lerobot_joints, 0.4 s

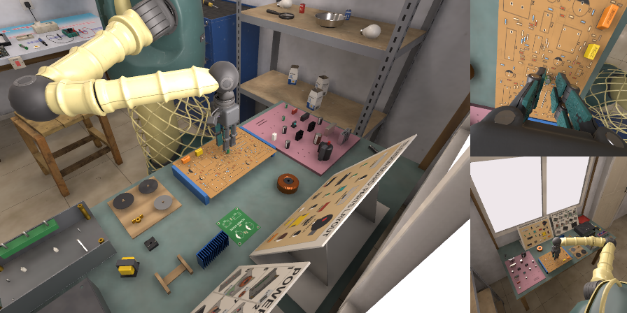R joints 121 102 58 129 84 92 -28, 453 -535 86, 0 0 -100, -84 55 0, 21. Torso joints 583. Base. Camera 644 -1177 629, -18 71 -68, 97 24 0
{"j1.pos": 120.5, "j2.pos": 101.5, "j3.pos": 57.8, "j4.pos": 129.1, "j5.pos": 84.1, "j6.pos": 91.8, "j7.pos": -27.6, "grip.pos": 19, "t1.pos": 583.0, "forward.pos": 0.0, "left.pos": 0.0, "turn_left.pos": 0.0}

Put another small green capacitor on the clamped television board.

{"j1.pos": 120.5, "j2.pos": 92.4, "j3.pos": 55.1, "j4.pos": 129.9, "j5.pos": 86.3, "j6.pos": 87.2, "j7.pos": -18.8, "grip.pos": 22, "t1.pos": 583.1, "forward.pos": 0.0, "left.pos": 0.0, "turn_left.pos": 0.0}
